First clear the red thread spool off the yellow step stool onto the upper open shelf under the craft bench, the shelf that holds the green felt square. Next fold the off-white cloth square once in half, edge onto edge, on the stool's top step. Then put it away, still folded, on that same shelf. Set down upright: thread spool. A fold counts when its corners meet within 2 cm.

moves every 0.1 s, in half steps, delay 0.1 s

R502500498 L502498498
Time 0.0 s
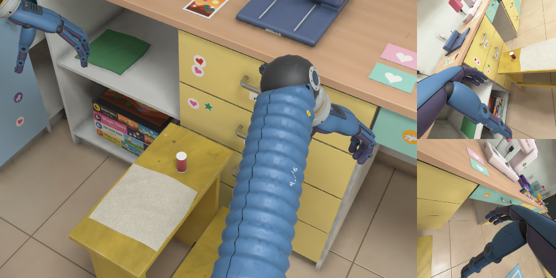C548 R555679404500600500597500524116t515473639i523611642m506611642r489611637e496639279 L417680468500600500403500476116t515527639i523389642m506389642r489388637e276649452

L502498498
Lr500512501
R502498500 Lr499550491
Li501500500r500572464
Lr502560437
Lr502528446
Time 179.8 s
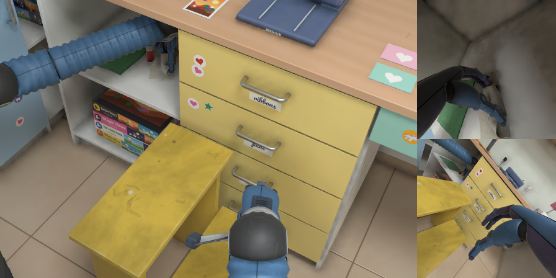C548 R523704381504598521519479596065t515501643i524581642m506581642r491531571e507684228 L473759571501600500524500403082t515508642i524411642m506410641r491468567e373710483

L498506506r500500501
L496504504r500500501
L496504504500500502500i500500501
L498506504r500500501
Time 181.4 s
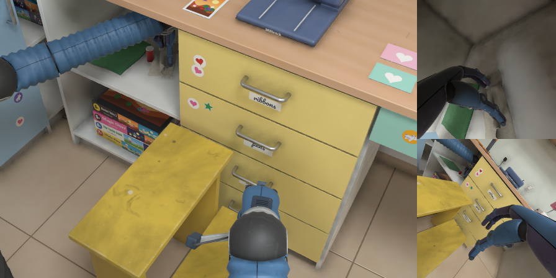C548 R523704381504598521519479596065t515501643i524581642m506581642r491531571e507684227 L472754574500600501524501403082t515507642i524411643m506409642r491468569e372707485

Lt500509499i500492500m500493500
Lt500505498
Lt501498500
Lt500502499i500500499
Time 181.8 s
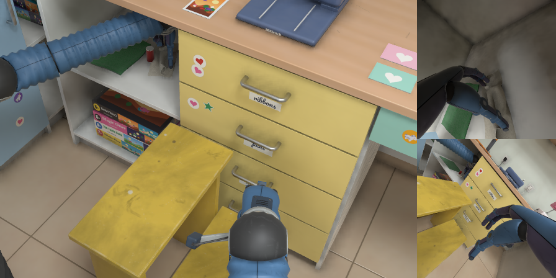C548 R523704381504598521519479596065t515501643i524581642m506581642r491531571e507684227 L472754574500600501524501403098t515515642i524402643m506402642r491468571e372707485

L498498500t500500499
Lt500503498
Lt500501499
hold
hold
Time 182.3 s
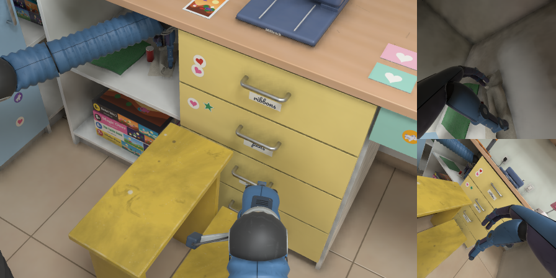C548 R523704382504598521519479596065t515501643i524581642m506581642r491531571e507684227 L472755574500600501524501403098t515515641i524402642m506402642r491468571e372707485

L504488494502506500500t500497501i500504501m500503500
L505482488502512500500t500496503i500508501m500507500
L501482480502516500500t500490501i500511500m500510500
L496486476502516500500i500511500m500511500
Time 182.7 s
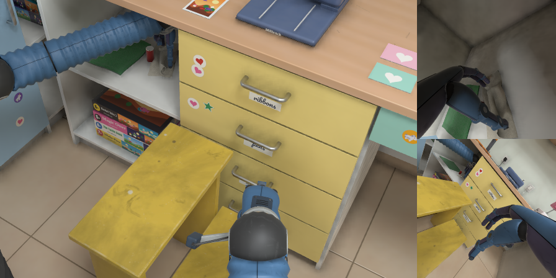C548 R523704382504598521519479596065t515501643i524581642m506581642r491531571e507684228 L472753573500600502518502402090t515513643i524408643m506407642r491468571e370707485

L492492472502516500500t500491499i500510500m500511500
L492494468502514500500t500498499i500510500m500510500
L490496467500514500500t500499497i500511500m500510500
L488496469500516500500t500496499i500511500m500510500
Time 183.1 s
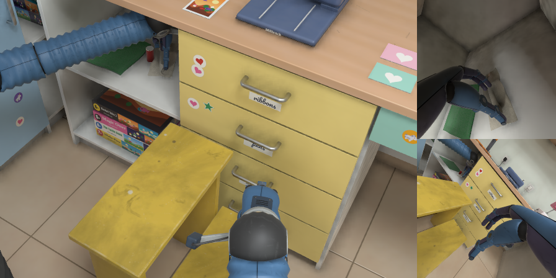C548 R523705381504598521519479596065t515501643i524581642m506581642r491531571e507684227 L471751567500600504507504400069t515505643i524422643m506420642r491468571e363707485

L486496471500516500500t500494501i500505500m500505500
L484496471502514500500t500491502i500504500m500506500
L480496473502510500500t500489501
L474498476t500489501
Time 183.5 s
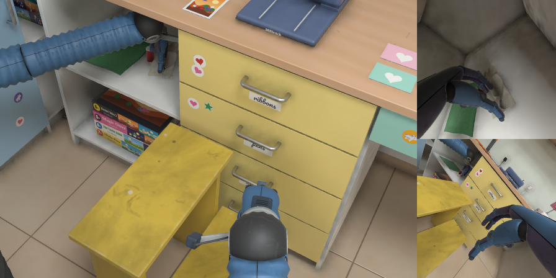C548 R523704382504598521519479596065t515501643i524581642m506581642r491531571e507684228 L468751561501600505496505400053t515498644i524430643m506429642r491468571e354707484

L470498478500502500500t500494500e462496497
L469498480500502502500i500502499m500502499r500500499
L467496482t500499500i500500499m500499500r500501500
L469498482500502500500m500499500
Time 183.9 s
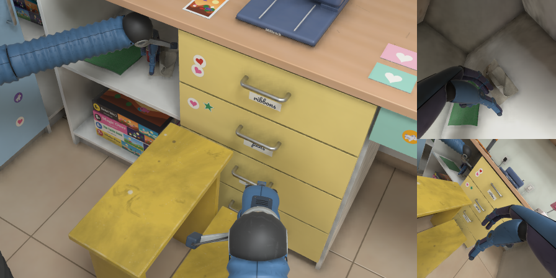C548 R523704382504598521519479596065t515501643i524581642m506581642r491531571e507684228 L461751556500600505494505400042t515489644i524432642m506432642r491468570e345706484

L469498484t500497500i500498500
L473496486
L485498491
L496498496
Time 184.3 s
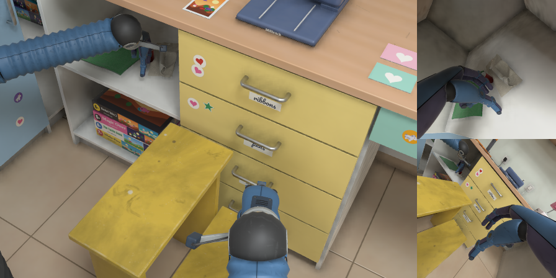C548 R523704381504598521519479596065t515501643i524581642m506581642r491531571e507684227 L455751553501600505493505400040t515486644i524431642m506431642r491469571e338706482

L500498498502500502500
hold
L500498500500500500500
hold
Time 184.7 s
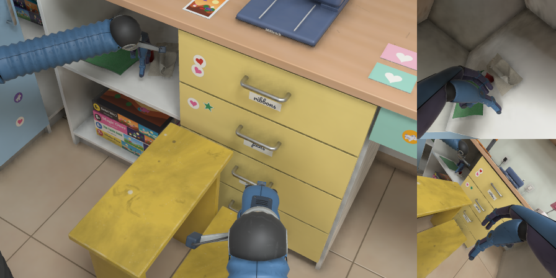C548 R523704382504598521519479596065t515501643i524581642m506581642r491531571e507684228 L455751553500600506493506400040t515486644i524431642m506431642r491469571e337706482

hold
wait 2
L502498498
L504498498
hold
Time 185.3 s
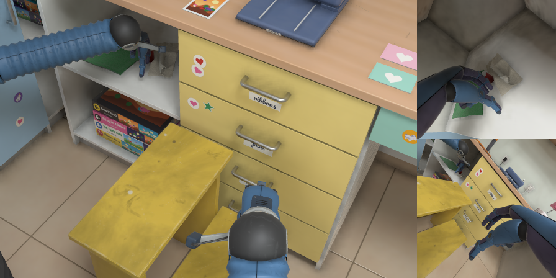C548 R523704381504598521519479596065t515501643i524581642m506581642r491531571e507684228 L455751553501600506493506400040t515486644i524431642m506431642r491469571e337706482

hold
hold
L506498502498486500500t500497500i500502500m500504500
L512498503498474500500t500498500i500500501m500501499
L516500505496466500500t500493501i499502500m500503499r500499498
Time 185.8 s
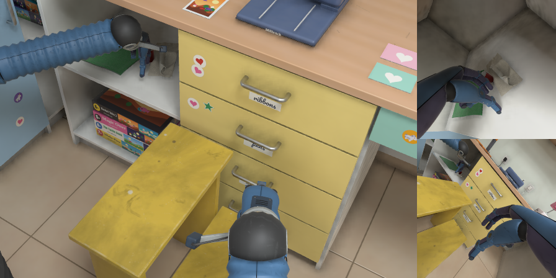C548 R523704381504598521519479596065t515501643i524581642m506581642r491531571e507684227 L455751553501600505497505400038t515485644i524431642m506432642r491469571e339707482

L517498507496462500500t499499500i500502500m500501500r500499500
L517498507496462500500t500498500m500501500e560518496
L517498507496462500500t500494500i500503499m500503499r500500499e558514496
L515496507496462500500t500501499i500501500m500500501r500501500
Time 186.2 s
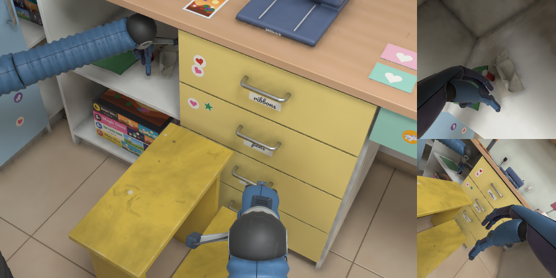C548 R523705382504598521519479596065t515501643i524581642m506581642r491531571e507684228 L458752555500600502523502403032t515481645i524433642m506434642r491468570e351712480

L514498505496462500500t500503500m500500501
L514498505496464500500r500500501
L515498507498464498500
L515498507498462498500
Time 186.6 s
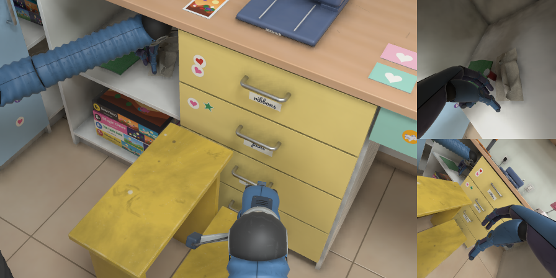C548 R523704381504598521519479596065t515501643i524581642m506581642r491531571e507684228 L461752556500600499547499412032t515481644i524434642m506435642r491469570e364715479

L515498507498462500500
L515498507500462500500
L513498507500462500500
L513498507500462498500
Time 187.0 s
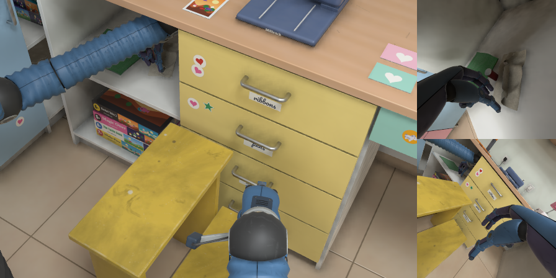C548 R523705382504598521519479596065t515501643i524581642m506581642r491531571e507684228 L464752558502600498572497430033t515483645i524434642m506435642r491468570e377716476

L515496507500464498500e547486507
L515496507500470498500e506444552
L510496505498476500500e475412580
L500494506498482500500e475418570
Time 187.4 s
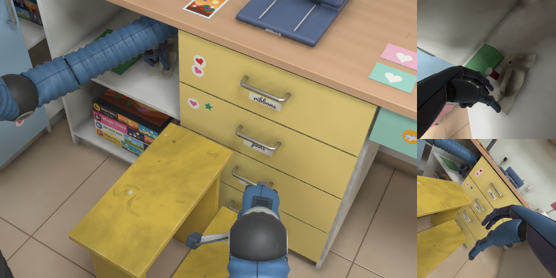C548 R523705382504598521519479596065t515501643i524581642m506581642r491531571e507684228 L468753559505600498587495451033t515483645i524434642m506435642r491468570e384712480

L498496502498490498500
hold
hold
hold
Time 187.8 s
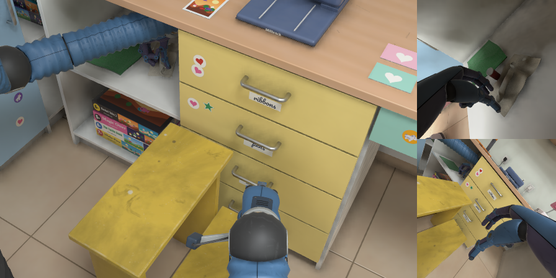C548 R523705381504598521519479596065t515501643i524581642m506581642r491531571e507684227 L468753560505600498591495459033t515483645i524434642m506435642r491468570e381702488

L500496498
hold
L498496498
hold
hold
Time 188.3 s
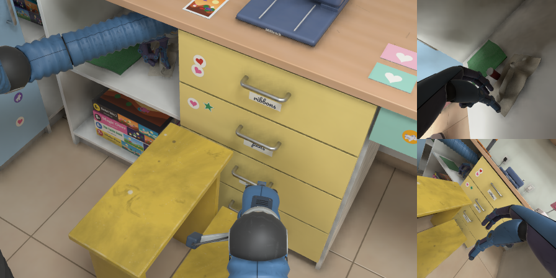C548 R523705382504598521519479596065t515501643i524581642m506581642r491531571e507684228 L468753560505600497591494459033t515483645i524434642m506435642r491468570e381702488

hold
L500504498
L500512498
L500516498
L500516498500502500500e502500498
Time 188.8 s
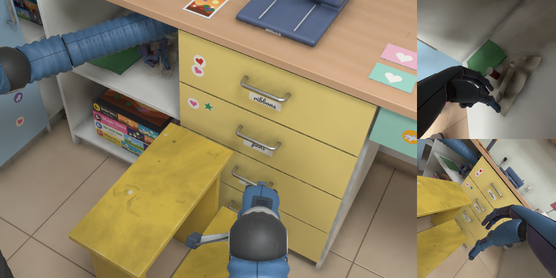C548 R523705382504598521519479596065t515501643i524581642m506581642r491531571e507684227 L468754560505600497591494459033t515483645i524434642m506435642r491468570e381702488

L500516496e500500498
L500512498
L500508498
hold
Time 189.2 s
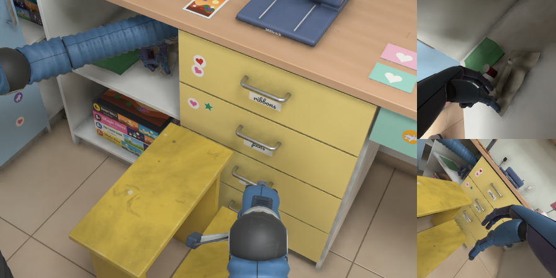C548 R523705381504598521519479596065t515501643i524581642m506581642r491531571e507684227 L468758560505600497591494458033t515483645i524434642m506435642r491468570e381702488

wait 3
L500500498
L500502498
L500502498
L502504498
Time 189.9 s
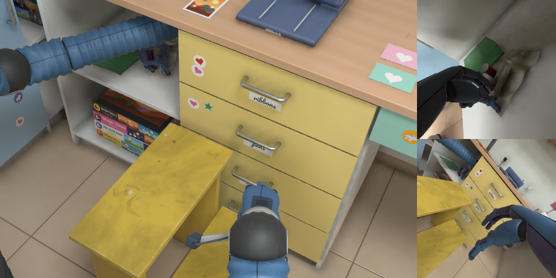C548 R523704381504598521519479596065t515501643i524581642m506581642r491531571e507684227 L467759560505600497591494458033t515483645i524435642m506435642r491468570e381703487

hold
Li500500501
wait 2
L500504498
L502504496t500504499i500495501m500496500
L504504494500502500500t500508499i500490501m500492500
L503504492500502502500t500513498i500485500m500490500
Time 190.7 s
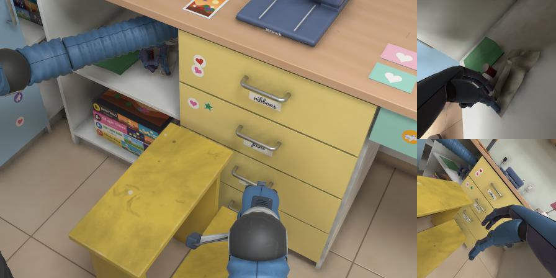C548 R523705381504598521519479596065t515501643i524581642m506581642r491531571e507684228 L468759560505600498591494458036t515484644i524434642m506433642r491468570e381703487

L501504492t500515498i500483500m500490500
L501504492500500502500t500513498i500485500m500492500
L503504492t500507499i500489501m500494501
L503502492t500499500m500496501
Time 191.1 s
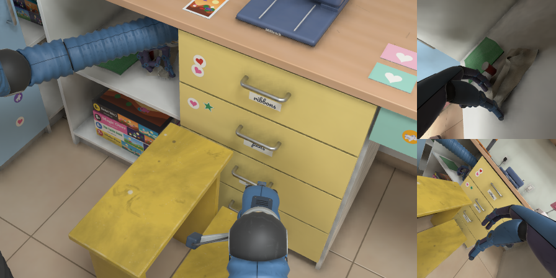C548 R523705381504598521519479596065t515501643i524581642m506581642r491531571e507684228 L468759558503600499590496457063t515499643i523419641m507422641r491468570e381703487

L501502492500500500500t500495501i501496501
L502504494i501499501
Li501501501m499500501
L500504496i500502501
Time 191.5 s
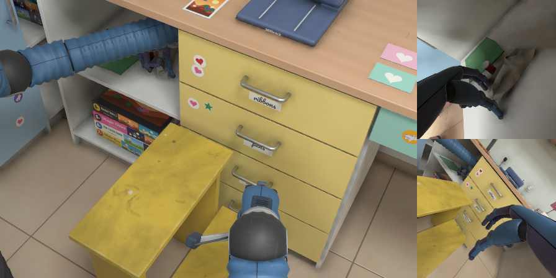C548 R523705382504598521519479596065t515501643i524581642m506581642r491531571e507684228 L469759558503600499590497457063t515495644i524416642m507419642r491468570e382703487

Li500503501m499502501
L500502496498500500500i500504500m500502500
L502496496i500504500m500502500
L500490498i500504500m500502500
L496486500i500504500
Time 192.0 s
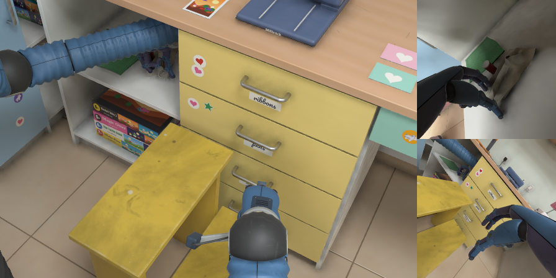C548 R523705382504598521519479596065t515501643i524581642m506581642r491531571e507684228 L469758557502600499590497457059t515495644i524421643m506422642r491468570e382703487

L496486502i500502500
L498492500
Li500499500
hold
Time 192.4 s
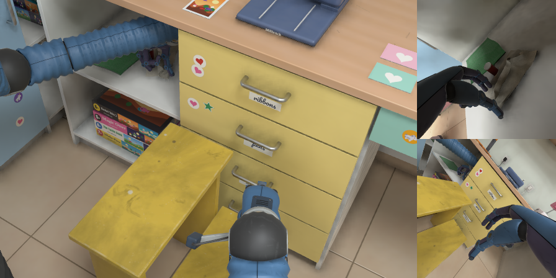C548 R523704381504598521519479596065t515501643i524581642m506581642r491531571e507684227 L468757558503600498590497457057t515495644i524423643m506423643r491468570e381703487

hold
L500490500502500500500t500497500i500505500m500504500
L500484502t500494501i500508500m500508500
L498484504t500491501i500511500m500510500
L498486504t500490501i500506500m500506500
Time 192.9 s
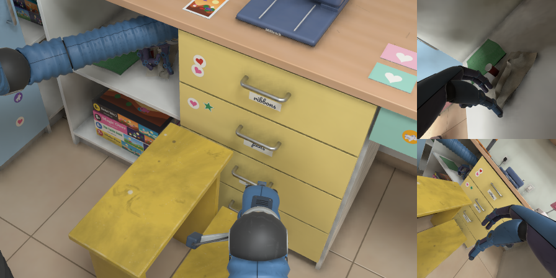C548 R523704382504598521519479596065t515501643i524581642m506581642r491531571e507684228 L468755558503600499590497457047t515491644i524429643m506429643r491468570e381702488

L498490504t500497500i500504500m500505500
L498492502500498498500t500497500
L498496502t500499500i500503499m500502499
L498498502t500494501i499504499m500503499r500500498
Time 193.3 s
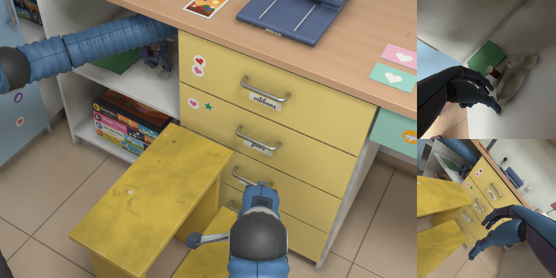C548 R523705382504598521519479596065t515501643i524581642m506581642r491531571e507684228 L468754559504600499591496458035t515484645i524434643m506435643r491468570e381702488

L498502500t500499500i499500500m500499500r500500501
L498504500498502498500t500498500i500501500m500501500r500500501
L498508500t500501499i501498500m500498500r500500501
L500508500500500500500m500499500
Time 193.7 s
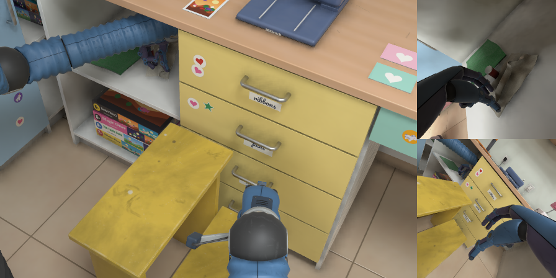C548 R523705382504598521519479596065t515501643i524581642m506581642r491531571e507684227 L467755559505600498590495457030t515481645i523436642m506436642r491468571e380702488

L500508498
L500504498
L500502498
Lt500501500
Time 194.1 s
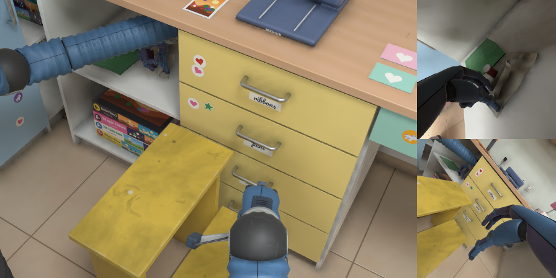C548 R523705382504598521519479596065t515501643i524581642m506581642r491531571e507684227 L467757559504600498590495457032t515482644i524435642m506435642r491468571e380703488

hold
hold
L498496496t500496500i500503500m500503500
L498496494t500495500i500504500m500505500
L498496494t500495500i500504500
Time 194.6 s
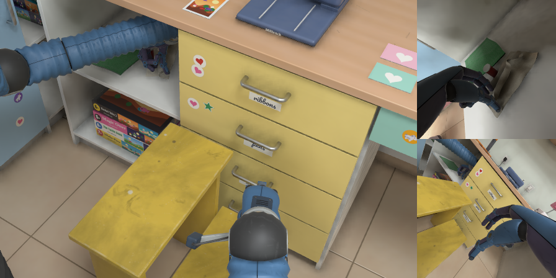C548 R523705382504598521519479596065t515501643i524581642m506581642r491531571e507684227 L467757559504600498590495457029t515480644i524436642m506436642r491468571e380703487

L498496494t500495500i500504500m500505500
Lt500495500i500504500m500505500
Lt500495500i500504500m500505500
Lt500495499i500504500m500505500
